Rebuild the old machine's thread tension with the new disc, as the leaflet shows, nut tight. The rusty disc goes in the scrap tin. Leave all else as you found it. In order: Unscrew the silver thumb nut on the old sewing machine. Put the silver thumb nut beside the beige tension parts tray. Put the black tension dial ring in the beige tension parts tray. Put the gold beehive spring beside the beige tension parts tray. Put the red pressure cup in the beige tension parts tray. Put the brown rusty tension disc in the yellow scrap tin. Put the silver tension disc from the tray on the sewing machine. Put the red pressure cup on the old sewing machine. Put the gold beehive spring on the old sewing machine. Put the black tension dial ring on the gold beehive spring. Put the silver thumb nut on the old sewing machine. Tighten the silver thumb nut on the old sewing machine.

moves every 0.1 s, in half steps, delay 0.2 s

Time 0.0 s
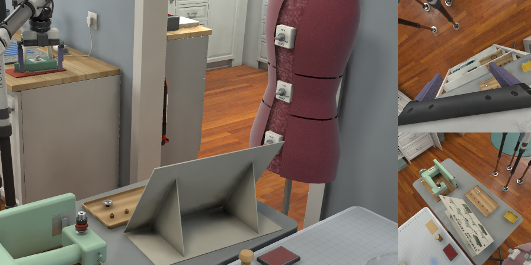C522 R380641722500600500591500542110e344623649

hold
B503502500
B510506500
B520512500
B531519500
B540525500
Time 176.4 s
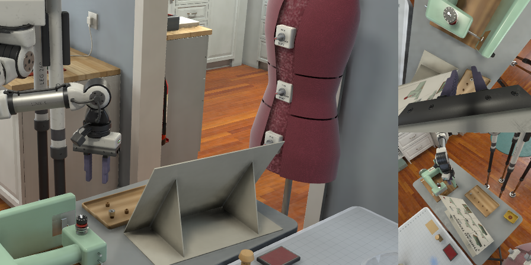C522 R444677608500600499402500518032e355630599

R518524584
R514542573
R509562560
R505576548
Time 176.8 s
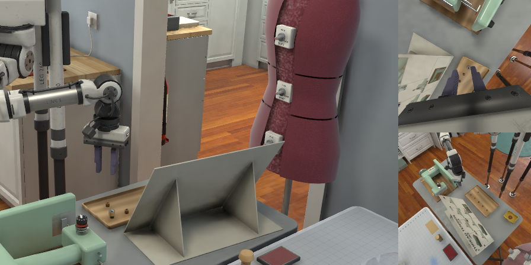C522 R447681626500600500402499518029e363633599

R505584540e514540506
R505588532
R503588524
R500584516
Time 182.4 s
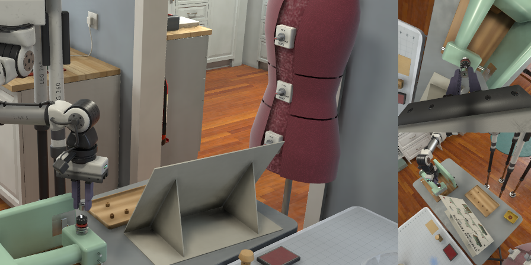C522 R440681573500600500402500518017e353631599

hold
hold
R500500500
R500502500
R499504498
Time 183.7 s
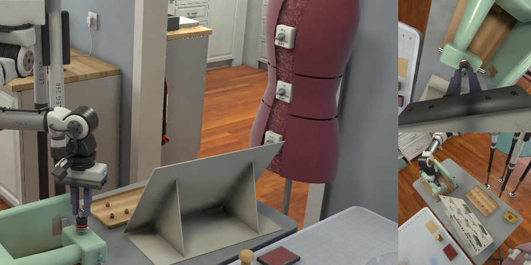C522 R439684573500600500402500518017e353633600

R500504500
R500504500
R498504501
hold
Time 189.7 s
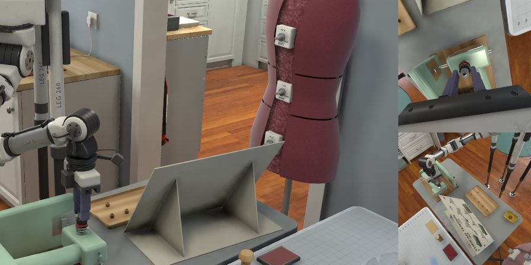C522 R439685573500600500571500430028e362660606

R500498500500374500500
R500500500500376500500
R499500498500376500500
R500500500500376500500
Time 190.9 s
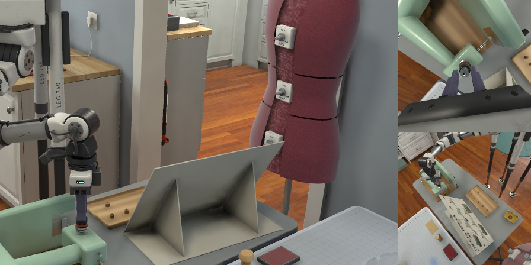C522 R439685573500600500472500596028e356648602

hold
hold
hold
R500498500500500500497
hold
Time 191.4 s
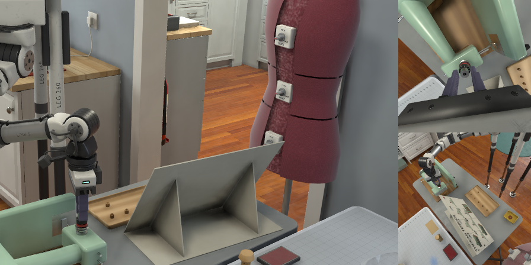C522 R439685573500600500466500594028e356648602

R500500500
hold
R500500500500500500497
hold
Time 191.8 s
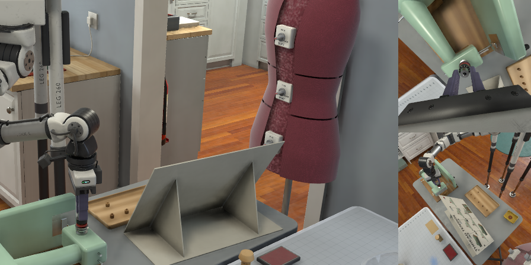C522 R439685573500600500466500594025e356648602

R500500500500500500497
hold
R500500500500500500497
hold
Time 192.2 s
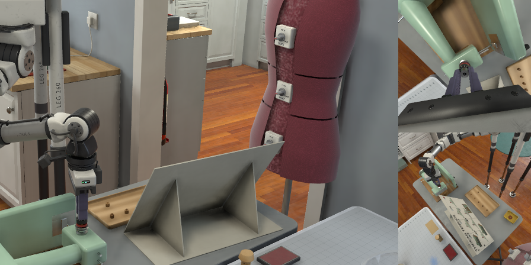C522 R439685573500600500466500594019e356648602

R500500500500500500497
hold
R500500500500500500497
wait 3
R500500500500500500497
hold
hold
R500500500500508500500
R500500500500520500500
R500500500500528500500
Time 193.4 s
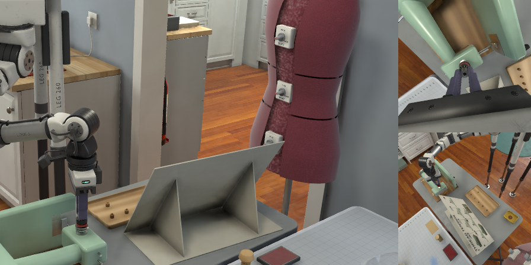C522 R439685573500600500468500595017e356648602

R500500500500532500500
R500500500500532500500
R500500500500532500500
R500500500500532500500
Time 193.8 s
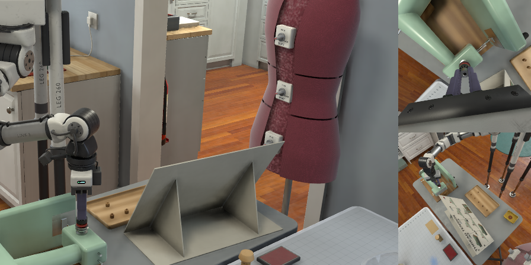C522 R439685573500600500489500599017e357649602

R500500500500532500500
R500500500500532500500
R500500500500532500500
R500500500500532500500
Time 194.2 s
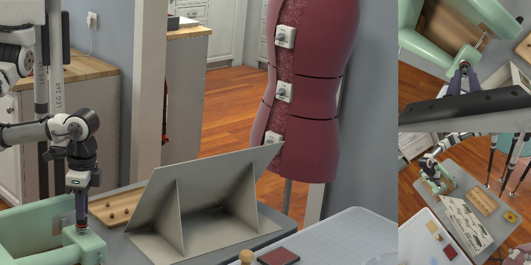C522 R439685573500600500512500599017e357651603

R500500500500532500500
R500500500500532500500
R500500500500532500500
R500500500500532500500
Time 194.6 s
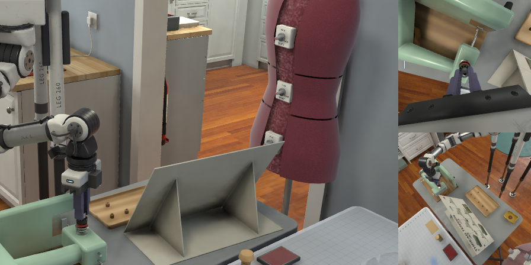C522 R439685573500600500535500594017e358653603

R500500500500532500500
R500500500500532500500
R500500500500532500500
R500500500500524500500
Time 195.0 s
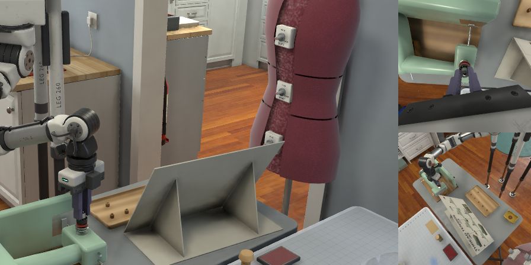C522 R439685573500600500556500583017e359655604

R500500500500512500500
hold
hold
R500500500500506500500
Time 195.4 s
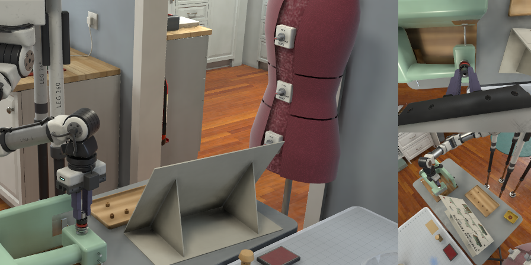C522 R439685573500600500565500576017e360656604

R500500500500534500500
R500500500500564500500
R500500500500580500500
R500500500500584500500
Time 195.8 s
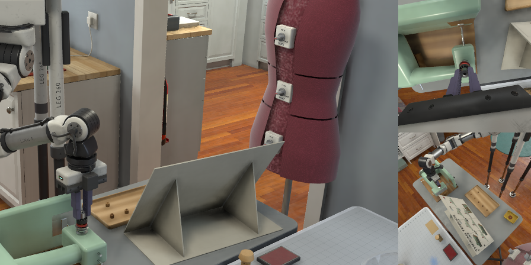C522 R439685573500600500581500559017e361658605

R500500500500584500500
R500500500500584500500
R500500500500584500500
R500500500500584500500
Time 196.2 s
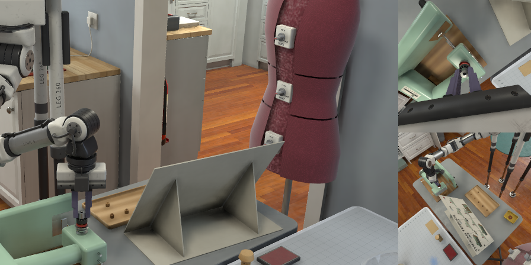C522 R439685573500600500600500503017e363662607

R500500500500584500500
R500500500500584500500
R500500500500584500500
R500500500500582500500
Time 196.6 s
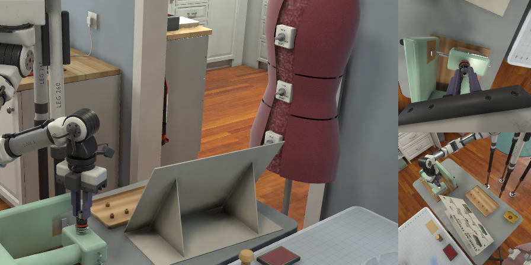C522 R439685573500600500584500445017e363662607

R500500500500582500500
R500500500500584500500
R500500500500580500500
R500500500500550500500
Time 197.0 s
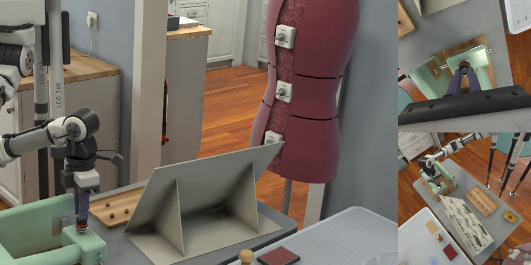C522 R439685573500600500538500408017e363663607

R500500500500520500500
hold
hold
R500500500500500500511
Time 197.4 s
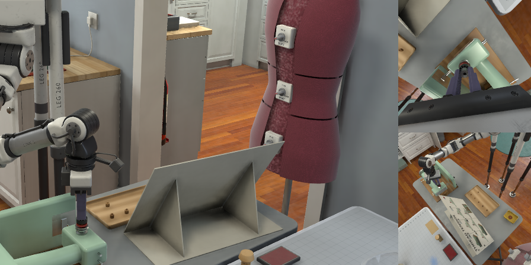C522 R439685573500600500516500401017e363663607

hold
hold
hold
hold
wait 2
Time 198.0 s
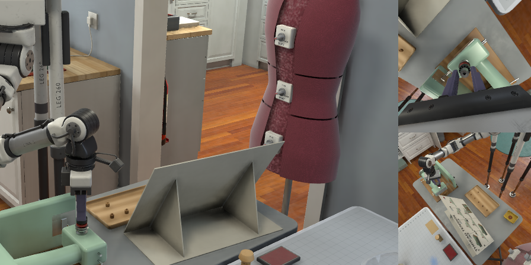C522 R439685573500600500516500401028e363663607

R500500500500474500500
R500500500500426500500
R500500500500390500500
R500500500500376500500
R500500500500374500500
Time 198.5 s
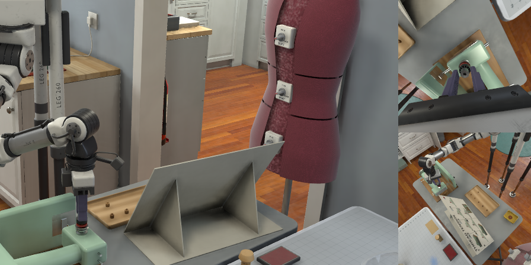C522 R439685573500600500548500412028e362660606

R500498500500376500500
R500500500500376500500
R500500500500376500500
R500500500500374500500
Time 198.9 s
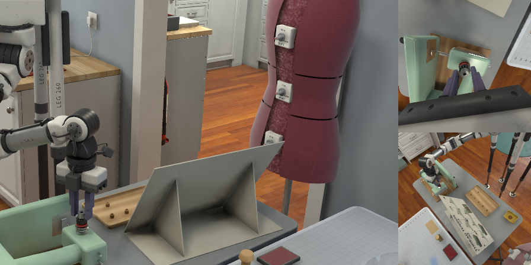C522 R439685573500600500598500483028e359656604

R499498498500374500500
R500500500500376500500
R500500500500376500500
R502500499501376502500
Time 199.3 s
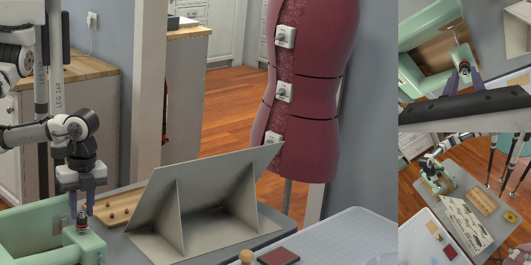C522 R439685573500600500575500567028e357651603

R500500500501376502500
R500500500500402500500
R498500501500450500500
R500498500500486500500
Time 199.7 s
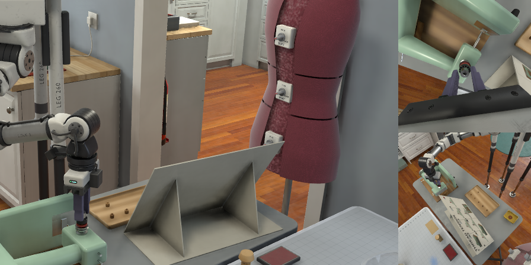C522 R439685573500600500497500600028e356648602

R500500500
hold
hold
hold
